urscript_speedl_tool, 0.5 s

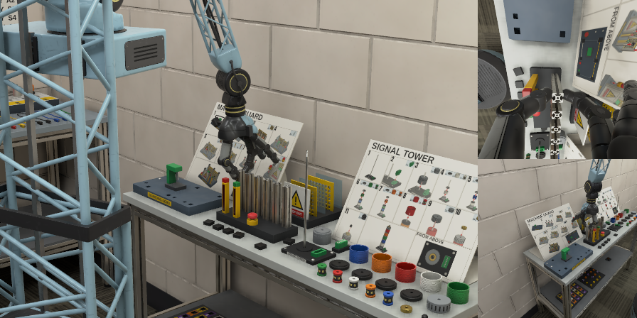R 5 658 2169, 7 100 6, 76 -9 65, 14, tips 0 -20 175, 30 119 161, 0 17 177, -30 119 161. Camera 802, 0 28 96, 100 0 0

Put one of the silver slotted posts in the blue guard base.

speedl(in_tool([0.002, 0.008, -0.062, 0.00, 0.00, 0.00]), a=5)
rq_move(255)
set_thumb([0.000, -0.003, 0.001])
set_index([0.000, -0.026, 0.017])
set_middle([0.000, 0.003, 0.004])
set_ring([0.000, -0.026, 0.017])
